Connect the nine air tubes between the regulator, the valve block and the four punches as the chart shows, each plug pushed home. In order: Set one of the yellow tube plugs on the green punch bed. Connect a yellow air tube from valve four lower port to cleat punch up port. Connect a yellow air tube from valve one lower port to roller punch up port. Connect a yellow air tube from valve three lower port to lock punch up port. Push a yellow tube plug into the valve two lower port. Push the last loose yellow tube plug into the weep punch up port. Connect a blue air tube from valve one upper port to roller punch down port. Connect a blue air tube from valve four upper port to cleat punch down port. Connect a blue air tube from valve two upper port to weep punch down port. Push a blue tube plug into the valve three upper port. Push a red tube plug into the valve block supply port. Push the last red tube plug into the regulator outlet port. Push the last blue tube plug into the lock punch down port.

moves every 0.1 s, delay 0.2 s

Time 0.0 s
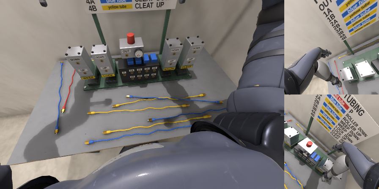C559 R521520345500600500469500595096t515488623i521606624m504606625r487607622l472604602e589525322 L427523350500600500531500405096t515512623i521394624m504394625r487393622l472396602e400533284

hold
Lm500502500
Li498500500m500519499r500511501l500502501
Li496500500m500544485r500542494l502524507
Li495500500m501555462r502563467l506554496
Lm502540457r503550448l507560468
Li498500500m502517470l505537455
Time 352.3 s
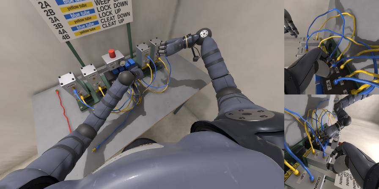C559 R526590379440550563428500431012t515528624i515566625m507544575r490540566l479539560e600596303 L487626358463578551419499441002t515465624i516442625m506455562r490457556l478458551e436617266

L498499501499498499500
L499499502499498499500e497495505
L499500502498497498500e494493507
L498499502497497498500e495494507
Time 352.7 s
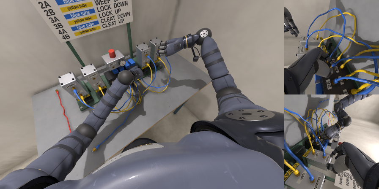C559 R526590379440550563428500431012t515528624i515566625m507544575r490540566l479539560e600596303 L486626359463579549420500440002t515465624i516443625m506455562r490457556l478458551e437617266

L497500502497497498500e498496505
L497500502497497498500
L497498502498497498500
L498498502498498498500
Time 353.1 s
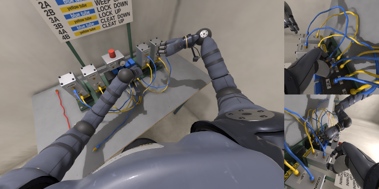C559 R526591379440550563428500431012t515528624i515566625m507544575r490540566l479539560e600596303 L485626359463581545422500437002t515465624i516443625m506455562r490457556l478458551e435615269

L498499501499498499500
L499500501e496496504
L500500500499499500500
hold
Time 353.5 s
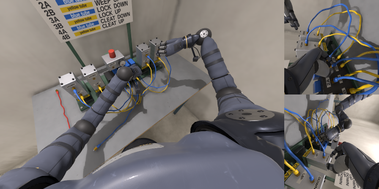C559 R526591379440550563428500431012t515528624i515566625m507544575r490540566l479539560e600596303 L484626360464584541425500434002t515465624i516443625m506455562r490457556l478458551e435614270

hold
hold
L500500501
Lt502488496i502511496
L499500502
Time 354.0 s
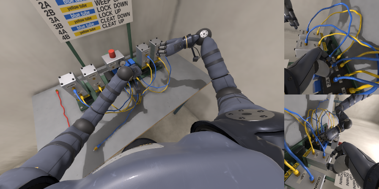C559 R526591379440550563428500431012t515528624i515566625m507544575r490540566l479539560e600596303 L484626360463584540425499433002t515465624i516443625m506454562r490457556l478458551e434613271

L498500503
L498500503
L498499502
L497498502
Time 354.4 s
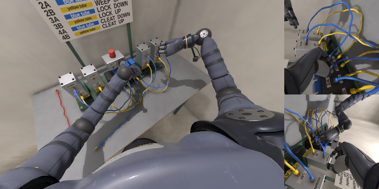C559 R526591379440550563428500431012t515528624i515566625m507544575r490540566l479539560e600596303 L484626361463584540425499433001t515465624i516443625m506454562r490457556l478458551e434613271

L496497503t502486496i502512496
L496498503t502484494i502515494
L497500503t502481493i503517493
L496500503t501479492i503520492
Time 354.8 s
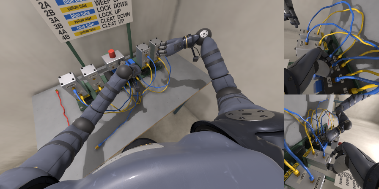C559 R526590379440550563428500431012t515528624i515566625m507544575r490540566l479539560e600596303 L483625362464584540425500434001t516465624i517443625m506454562r490457556l478458551e434612272

L495500503t502477491i504522490
Lt501475489i503524488
Li505523489
Lt502476490i504522490
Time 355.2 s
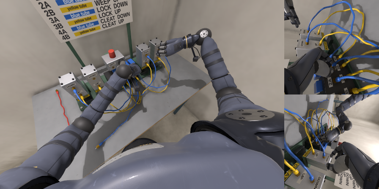C559 R526590379440550563428500431012t515528624i515566625m507544575r490540566l479539560e600596304 L483625363464584540425500434000t516464624i516443625m506455562r490457556l478458551e434612272

L495501502t502477490
Lt501478491i504521491
L494502501
L493502501t501479492i503521491
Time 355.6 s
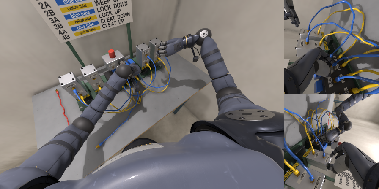C559 R526590379440550563428500431012t515528624i515566625m507544575r490540566l479539560e600596304 L483625363464584540425500434000t517464624i518443625m506454562r490457556l478458551e433612272

L491503502t502480492i504520491
L490503503t502481493i504519492
L490503503i503519492
hold
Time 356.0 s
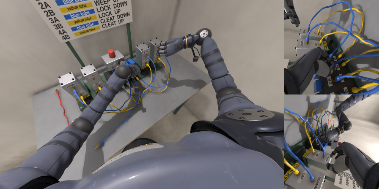C559 R526590379440550563428500431012t515528624i515566625m507544575r490540566l479539560e599596304 L482625362464584541425500434000t516464624i517443625m506455562r490457556l478458551e432612272

hold
hold
L493501505
L492501506
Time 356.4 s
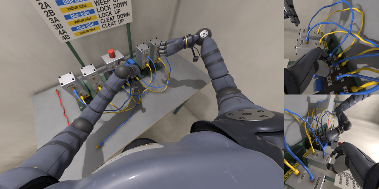C558 R526590379440550563428500431012t515528624i515566625m507544575r490540566l479539560e599596304 L482625362464584540425500434000t515464624i518443625m506455562r490457556l478458551e432612272

L491502507
L491503507
L490503507
hold
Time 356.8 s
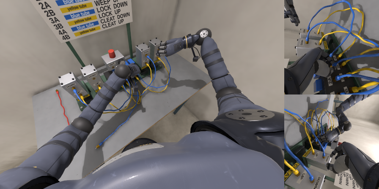C558 R526590379440550563428500431012t515528624i515566625m507544575r490540566l479539560e599596304 L482625363464584540425500434000t516464624i518443625m506455562r490457556l478458551e432612272

hold
L493502505t503481493
L493502506
L492502508
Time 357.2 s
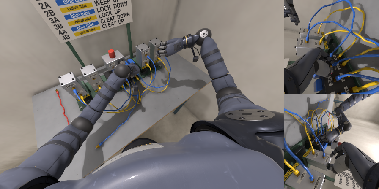C558 R526590379440550563428500431012t515528624i515566625m507544575r490540566l479539560e599596304 L481625363464584540425500434000t516464624i518443625m506455562r490457556l478458551e432612273

L491502508
L490502508
hold
Lt500480492i501520492
